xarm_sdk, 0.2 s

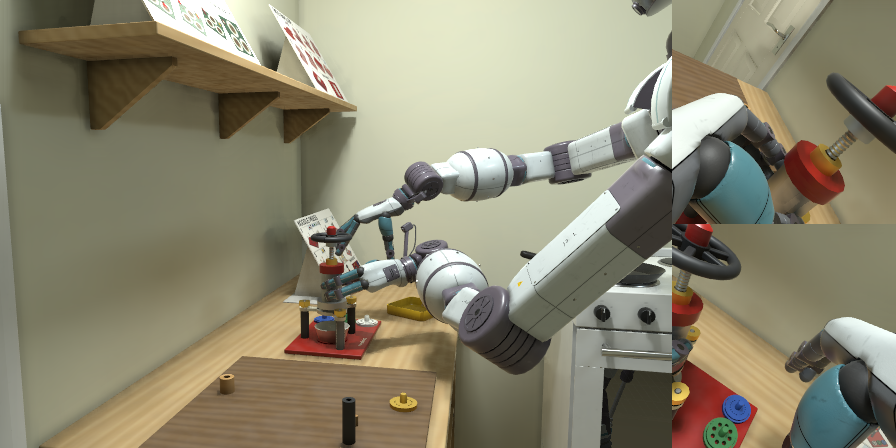R 756 -314 196, 17 4 -98, 96 22 18, 119, tips 21 -14 152, 30 130 154, 6 130 154. L 773 -131 150, 94 -4 -34, -4 -100 0, 42, tips 20 -25 153, 30 -88 155, 5 -88 154. Base. Camera 281 1089 457, 37 -92 -12, -93 -37 -1
right.set_servo_cartesian([756.1, -314.4, 196.3, 169.9, 0.0, 102.7])
right.set_gripper_position(850)
right.move_thumb(21.3, -13.6, 151.9)
right.move_index(29.9, 129.7, 153.6)
right.move_middle(5.8, 130.2, 154.5)
left.set_servo_cartesian([772.6, -130.6, 150.1, 179.4, -69.9, -1.7])
left.set_gripper_position(303)
left.move_thumb(20.3, -25.1, 152.9)
left.move_index(29.6, -87.6, 154.8)
left.move_middle(5.3, -88.2, 154.2)
base.move(0.0, 0.0, 0.0)

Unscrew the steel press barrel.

right.set_servo_cartesian([756.5, -314.4, 195.4, 169.9, 0.0, 102.8])
right.move_thumb(21.3, -13.4, 152.0)
right.move_index(30.0, 129.5, 153.6)
right.move_middle(5.7, 130.1, 154.5)
left.set_servo_cartesian([774.9, -131.0, 149.8, 179.3, -70.0, -1.6])
left.set_gripper_position(298)
left.move_thumb(19.3, -25.0, 152.9)
left.move_index(29.1, -88.1, 154.7)
left.move_middle(5.5, -89.1, 154.2)
base.move(-0.1, -0.1, 0.0)
